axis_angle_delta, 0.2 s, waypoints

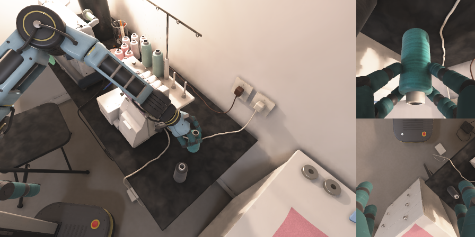R 347 27 487, 0 0 -100, 0 100 0, 112, tips 19 -66 131, 19 66 131, -19 66 131, -19 -66 131. L 609 385 158, 61 4 -79, -6 100 0, 32, tips 19 24 131, 19 -25 131, -19 -21 131, -19 21 131. Camera 538 48 734, 1 58 -82, 99 8 7

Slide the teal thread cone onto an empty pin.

right position: 0.0 0.0 0.0; rotation: 0.44 -0.90 0.02 0.1
left position: -0.2 2.0 6.0; rotation: -0.05 0.10 0.99 7.0; gripper: 1.8; thumb: 0.0 -1.2 -0.4; index: 0.0 1.9 -0.6; middle: 0.0 1.8 -0.6; ring: 0.0 -1.7 -0.6
